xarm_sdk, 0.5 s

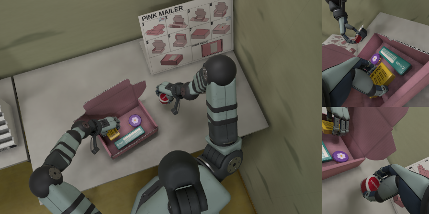R 416 -268 907, -1 9 -100, 99 16 0, 41, tips 13 12 105, 18 65 105, 3 66 105, -11 60 102. L 464 -14 857, 0 0 -100, 12 99 0, 41, tips 13 -9 104, 17 -63 105, 3 -63 105, -11 -63 102. Base. Camera 75 55 2143, 24 -22 -95, -66 -75 0
right.set_servo_cartesian([415.8, -268.3, 906.5, 179.8, -5.2, 99.3])
right.set_gripper_position(428)
right.move_thumb(12.7, 12.2, 104.6)
right.move_index(17.9, 65.1, 105.4)
right.move_middle(3.0, 65.8, 105.5)
right.move_ring(-10.6, 60.2, 102.0)
left.set_servo_cartesian([463.9, -13.5, 857.0, 179.8, 0.0, 173.1])
left.set_gripper_position(434)
left.move_thumb(12.6, -9.0, 104.3)
left.move_index(17.4, -62.7, 105.5)
left.move_middle(3.0, -62.7, 105.4)
left.move_ring(-10.8, -62.9, 101.9)
base.move(0.0, 0.0, 0.0)

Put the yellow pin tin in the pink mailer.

right.set_servo_cartesian([412.0, -254.6, 910.5, 179.8, -5.2, 99.3])
right.set_gripper_position(270)
right.move_thumb(13.4, 27.2, 102.6)
right.move_index(17.5, 57.1, 104.4)
right.move_middle(3.3, 59.7, 104.4)
right.move_ring(-10.5, 58.7, 101.8)
left.set_servo_cartesian([464.5, -13.3, 826.2, 179.8, 0.2, 173.2])
left.set_gripper_position(277)
left.move_thumb(13.1, -25.0, 102.5)
left.move_index(17.0, -53.4, 103.2)
left.move_middle(3.3, -57.6, 104.3)
left.move_ring(-10.5, -61.3, 102.2)
